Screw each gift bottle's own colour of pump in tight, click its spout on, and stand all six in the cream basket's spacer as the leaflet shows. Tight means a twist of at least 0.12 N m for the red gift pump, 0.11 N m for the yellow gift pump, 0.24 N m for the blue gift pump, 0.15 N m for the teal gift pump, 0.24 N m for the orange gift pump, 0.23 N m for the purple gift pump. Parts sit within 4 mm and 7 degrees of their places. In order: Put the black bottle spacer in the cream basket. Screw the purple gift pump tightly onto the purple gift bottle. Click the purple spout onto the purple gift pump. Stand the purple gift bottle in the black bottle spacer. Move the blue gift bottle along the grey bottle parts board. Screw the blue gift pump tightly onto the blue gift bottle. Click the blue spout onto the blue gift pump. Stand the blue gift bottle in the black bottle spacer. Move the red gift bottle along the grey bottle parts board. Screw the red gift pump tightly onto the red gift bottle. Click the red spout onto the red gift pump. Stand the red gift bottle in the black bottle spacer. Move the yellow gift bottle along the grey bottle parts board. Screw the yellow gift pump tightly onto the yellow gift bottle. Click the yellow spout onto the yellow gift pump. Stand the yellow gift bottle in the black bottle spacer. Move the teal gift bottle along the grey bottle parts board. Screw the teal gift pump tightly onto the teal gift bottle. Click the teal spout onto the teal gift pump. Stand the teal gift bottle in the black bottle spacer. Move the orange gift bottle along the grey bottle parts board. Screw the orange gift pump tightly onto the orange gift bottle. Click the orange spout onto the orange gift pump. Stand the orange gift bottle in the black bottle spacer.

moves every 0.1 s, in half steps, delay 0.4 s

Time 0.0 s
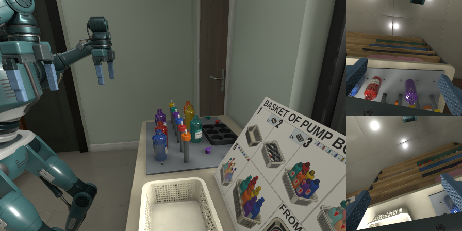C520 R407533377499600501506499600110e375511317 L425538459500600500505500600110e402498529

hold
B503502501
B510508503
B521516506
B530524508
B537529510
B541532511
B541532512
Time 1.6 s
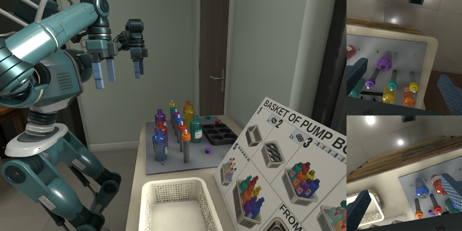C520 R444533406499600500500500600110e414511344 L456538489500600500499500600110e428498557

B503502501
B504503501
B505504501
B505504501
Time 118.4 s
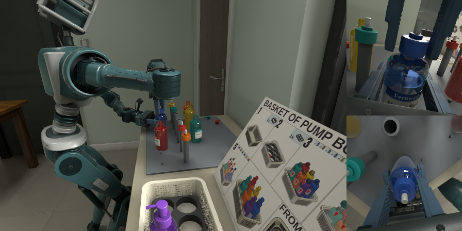C520 R477582475501600500462500407040e490533401 L481591473591500458458500409052e394586560

R518470491500466500500
R527486487500466500500
R531496482500466500500
R531498482500466500500
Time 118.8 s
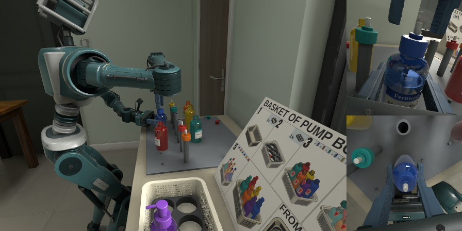C520 R478574475501600500479500402040e490531402 L481591473591500458458499409052e394586560

R534500483500466500500
R534500483500466500500
R536500482500466500500
R535500485499466498500
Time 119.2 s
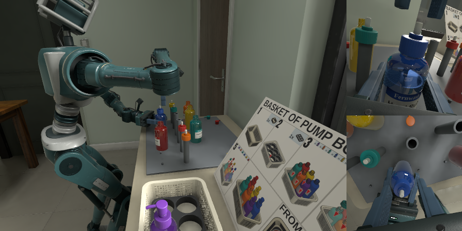C520 R483571472501600500505500400040e489529399 L481591473591500458458500409052e394586560

R535498485499466498500
R532496484500466500500
R532496484500464500500
R533498486500466500500
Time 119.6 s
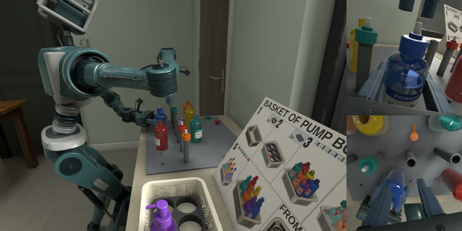C520 R491570468501600500530500404040e487529395 L481591473591500458458500409052e394586560

R535498485500466500500
R534498483500466500500
R535498485500466500500e496492493
R535500485499464498500
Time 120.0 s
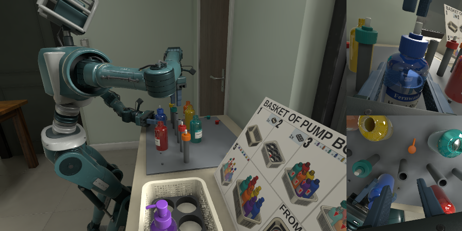C520 R498570465501600500553500415040e486529392 L481591473591500458458500409052e394586560

R534498483499464498500
R533498481500466500500
R534498483500466500500
R535500485500466500500
